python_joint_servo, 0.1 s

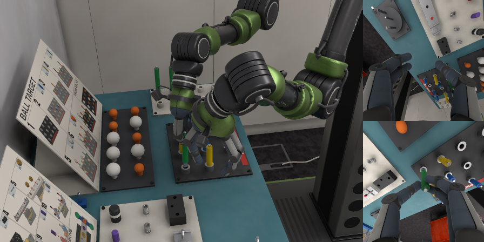R joints -48 40 61 11 -62 162, 529 297 123, 0 0 -100, -45 -89 0, 5, tips 0 -11 144, 12 11 145, -12 11 146. L joints 42 22 106 41 -110 126, 489 502 207, 0 0 -100, 84 -54 0, 48, tips 0 33 146, 12 -32 147, -12 -32 147. Torso joints 697. Base. Camera 616 1215 843, -7 -81 -59, -99 12 -4
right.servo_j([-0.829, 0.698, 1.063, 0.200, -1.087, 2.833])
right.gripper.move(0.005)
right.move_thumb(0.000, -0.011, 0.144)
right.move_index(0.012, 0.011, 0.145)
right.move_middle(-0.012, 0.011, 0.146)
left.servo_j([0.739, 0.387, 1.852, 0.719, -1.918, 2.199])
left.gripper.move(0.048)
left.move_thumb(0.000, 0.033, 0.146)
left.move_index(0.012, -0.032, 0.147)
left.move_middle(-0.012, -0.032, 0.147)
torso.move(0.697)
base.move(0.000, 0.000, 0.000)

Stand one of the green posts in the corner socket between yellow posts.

right.servo_j([-0.830, 0.695, 1.042, 0.202, -1.064, 2.828])
right.gripper.move(0.000)
right.move_thumb(0.000, -0.006, 0.142)
right.move_index(0.012, 0.006, 0.144)
right.move_middle(-0.012, 0.004, 0.143)
